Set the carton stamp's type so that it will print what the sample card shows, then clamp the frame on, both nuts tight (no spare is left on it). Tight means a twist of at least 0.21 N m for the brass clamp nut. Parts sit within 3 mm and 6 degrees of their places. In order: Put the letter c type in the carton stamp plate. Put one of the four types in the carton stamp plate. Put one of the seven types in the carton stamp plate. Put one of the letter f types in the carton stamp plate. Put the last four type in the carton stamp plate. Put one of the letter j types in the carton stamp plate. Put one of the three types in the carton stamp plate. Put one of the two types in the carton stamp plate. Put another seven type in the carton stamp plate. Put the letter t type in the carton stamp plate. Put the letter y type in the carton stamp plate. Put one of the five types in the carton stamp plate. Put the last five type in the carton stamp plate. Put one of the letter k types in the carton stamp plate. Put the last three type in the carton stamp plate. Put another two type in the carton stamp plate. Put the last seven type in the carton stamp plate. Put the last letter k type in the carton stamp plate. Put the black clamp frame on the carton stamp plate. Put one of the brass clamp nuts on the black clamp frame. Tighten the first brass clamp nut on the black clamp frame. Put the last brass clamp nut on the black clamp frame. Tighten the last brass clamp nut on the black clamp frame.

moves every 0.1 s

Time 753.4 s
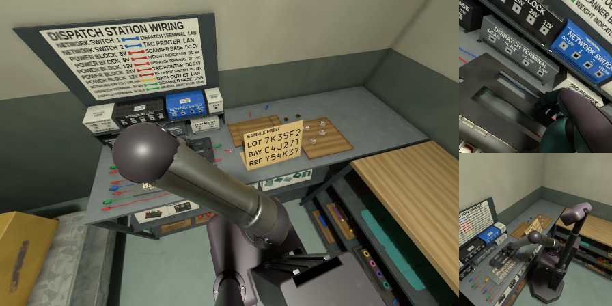C556 R436670363495600500478499598072t515506625i521592626m504593625r488593621l473588610e466553280

R443499444501500499500e465544410
R450499449
R460500457
R474507470
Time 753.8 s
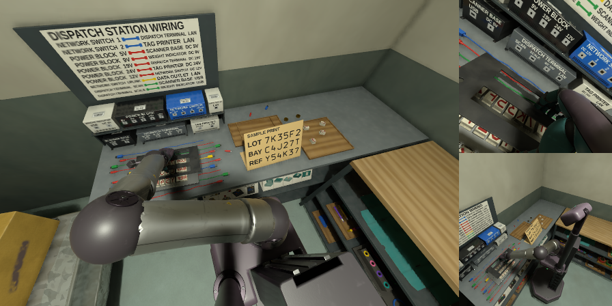C556 R421670349496600500478499598072t515506625i521592626m504593625r488593621l473588610e457565256

R486514482
R494518490
R498516496
R500511498
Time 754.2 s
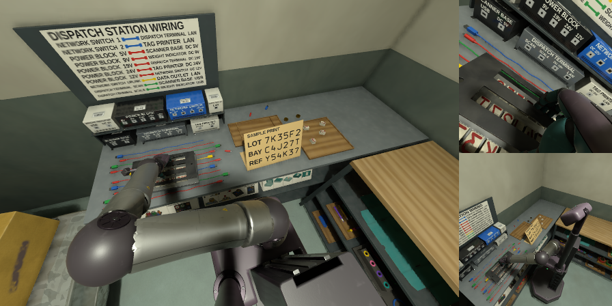C556 R416675343496600500478499598072t515506625i521592626m504593625r488593621l473588610e454570252

hold
hold
hold
hold
hold
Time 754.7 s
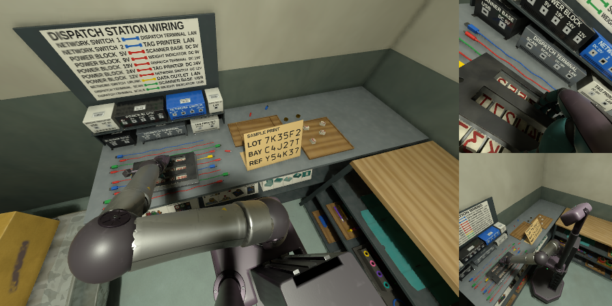C556 R415677343496600500478499598072t515506625i521592626m504593625r488593621l473588609e454571253

hold
R502498499
R503498500
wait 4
R502500499500501500500
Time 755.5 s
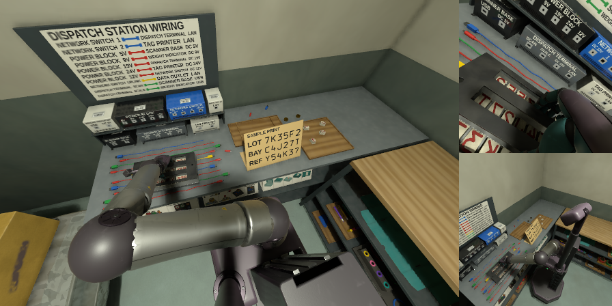C556 R416677343496600500478499598072t515506625i521592626m504593625r488593621l473589609e454571253

R502503499500501501500
R502504499
R501504500
R501502500
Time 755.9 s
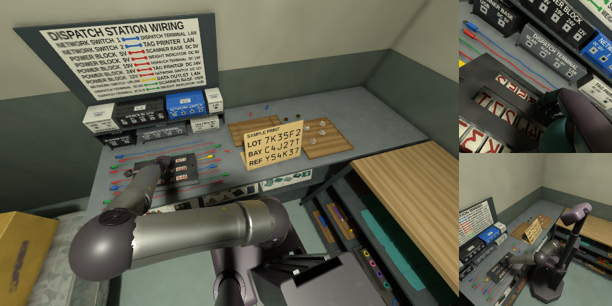C556 R416678343496600500479499598072t515506625i521592626m504593625r488593621l473589609e453571253

R501501500
hold
hold
hold
Rt500514500i500492501m500496500r500498500l500501500
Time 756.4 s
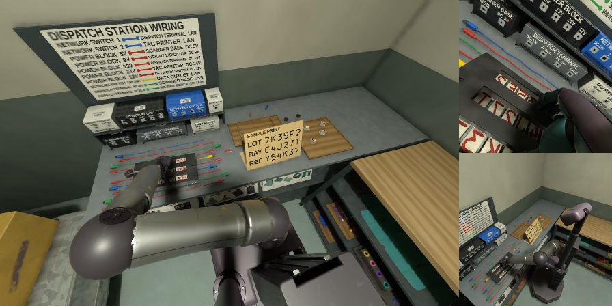C556 R416679343495600500479499598072t515506625i521592626m504593625r488593621l473589609e453572254

Rt499500500i500499500m500499500r500499500l500501500
R501498500t500498500i500502500m500502500r500502500l500502499
Rt500497500i500504500m500505500r500505500l500503499
R501495500t500493500i500506500m500506500r500506500l500508497
